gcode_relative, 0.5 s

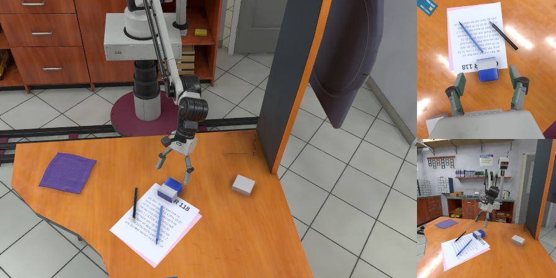R 960 76 857, 35 -30 -89, -64 -77 0, 100. Base. Camera 1715 14 1862, -66 15 -73, 15 99 7

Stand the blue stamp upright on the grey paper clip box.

G91 G1 X-3.1 Y3.4 Z-57.7 A-3.6 B-4.1 C0.7 S99.6
